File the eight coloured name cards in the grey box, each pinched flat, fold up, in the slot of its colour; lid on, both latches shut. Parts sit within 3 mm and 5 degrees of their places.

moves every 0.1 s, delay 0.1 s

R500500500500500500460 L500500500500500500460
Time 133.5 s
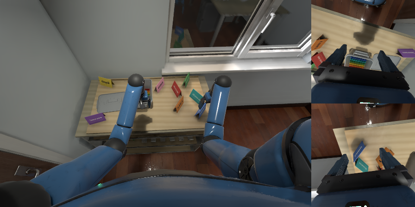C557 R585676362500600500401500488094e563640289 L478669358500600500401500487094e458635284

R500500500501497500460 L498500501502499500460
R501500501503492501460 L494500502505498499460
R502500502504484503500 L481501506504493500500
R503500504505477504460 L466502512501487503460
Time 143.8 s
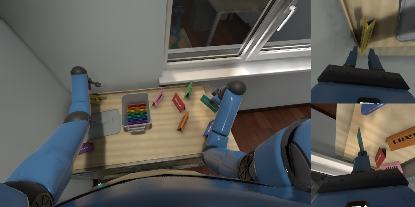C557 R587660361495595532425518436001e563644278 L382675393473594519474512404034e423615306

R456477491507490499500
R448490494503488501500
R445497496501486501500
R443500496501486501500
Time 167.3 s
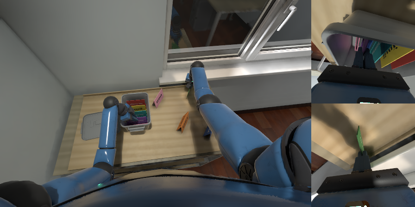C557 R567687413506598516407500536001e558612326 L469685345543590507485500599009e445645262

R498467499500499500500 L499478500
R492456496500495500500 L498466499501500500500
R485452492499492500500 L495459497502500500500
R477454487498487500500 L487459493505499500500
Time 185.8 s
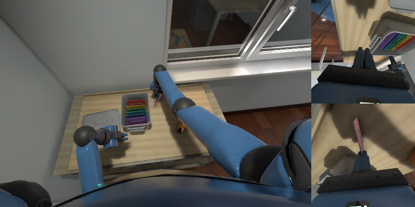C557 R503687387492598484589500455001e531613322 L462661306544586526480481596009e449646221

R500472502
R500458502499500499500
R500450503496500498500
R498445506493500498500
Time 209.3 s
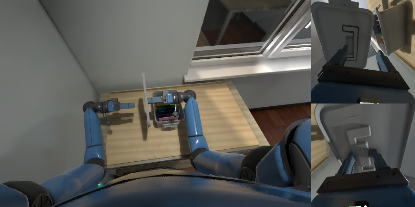C557 R488638348401500487506413451056e551645276 L471649350599505513488583554084e437644266

L500499503498500497500
hold
L500500500
hold
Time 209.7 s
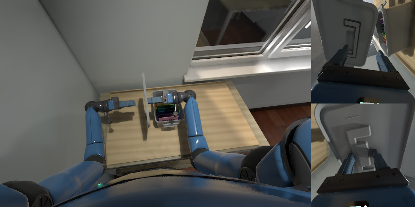C557 R488638348401500487506413451056e551645276 L471649352599500513494586550084e437643268

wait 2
L510499501
L521499503
L530499503
L535500502500499500500
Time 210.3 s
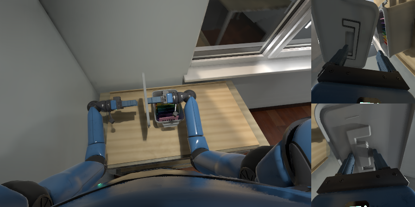C557 R488638348401500487506413451056e551645276 L476649353599500513494586550084e438643268

L530499502
L520498503
L509498502
R500500500
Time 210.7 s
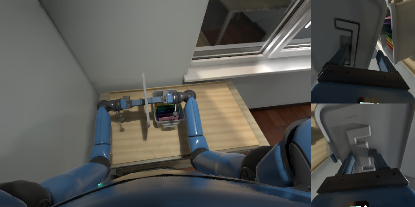C557 R488638348401500487506413451056e551645276 L488648354599500514493586550084e441644267

R499500500 L501500500500500500468
hold
hold
hold
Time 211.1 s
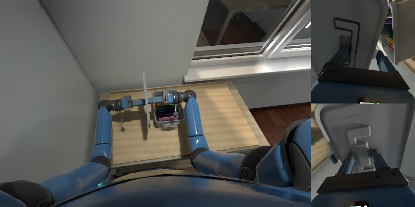C557 R489638348401500487506413451056e551645276 L489648354599499514494586550084e442644267

hold
R499499499500500501500
hold
hold
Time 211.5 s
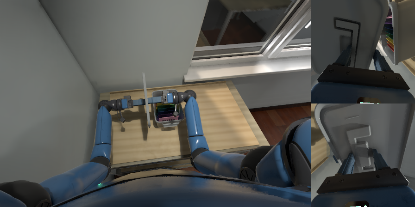C557 R489638348401500487506413451056e551645276 L489648354599500513494586550065e442644267

hold
hold
R499499500500500500514
R499499500500500500512
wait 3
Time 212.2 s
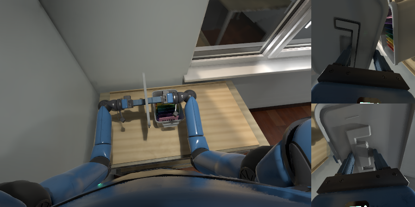C557 R489638348401500487506413451064e551645276 L489648354599499513494586550065e442644267

hold
R506500500
R518499501 L500499500
R527499504498500500500
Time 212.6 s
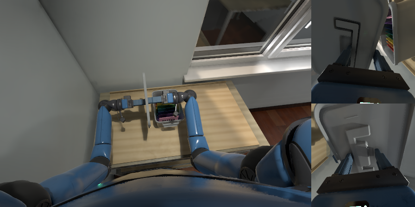C557 R490638348401500487506413451068e552645276 L489648354599500514493586550065e442644267

R529499509495500499500
R524500515488500495460
R516501521479501491460
R511501525472502489460
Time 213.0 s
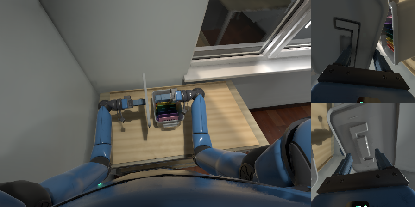C557 R501638352401502487503409459068e554644280 L489648354599500514493586550065e442644267

R510500527470503488460
R511500527470504488460
R511500526470505489466
R510500525470505489500
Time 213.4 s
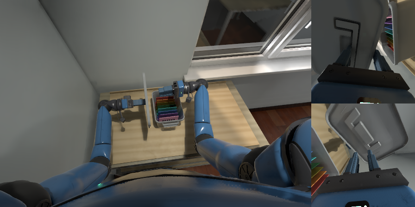C557 R506638363402514488486401503028e556639292 L489648354599500514493586550065e442644267

R510499525471506488500
R510499526471508488500
R509499527471509488500
R508499528471509488500 L502501501498500503500
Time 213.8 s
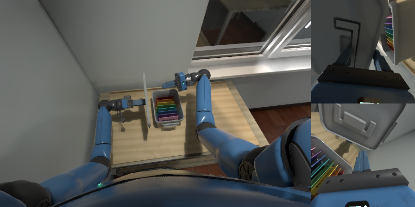C557 R511638375404525488473416547000e558633303 L489648354599500514493586550065e442644267

R508500527472510488500 L505504503495500509500
R509500526472512489500 L508508505492499516500
R510499526472513489500 L511512505489499523500
R511499526473513488500 L513514505488498527500
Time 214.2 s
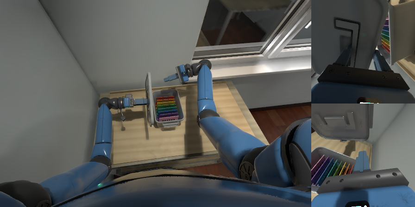C557 R515638387408536489471451582000e560624314 L491650355598514514481588544065e443643268

R510500527475513489500 L512515506488496528500
R508500524479512491500 L511515507488495528500
R505499516485509493500 L510514507488495528500
R503499510490506495500 L509513506488494529500
